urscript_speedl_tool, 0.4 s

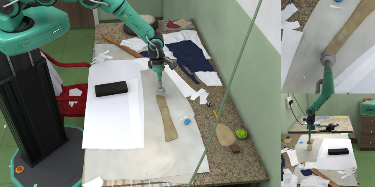R 80 889 1026, 11 99 -1, -64 6 -77, 40. Camera 944, -1 66 75, 100 2 0

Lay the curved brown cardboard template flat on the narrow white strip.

speedl(in_tool([-0.003, 0.005, 0.091, -0.02, -0.03, 0.00]), a=5)
rq_move(255)
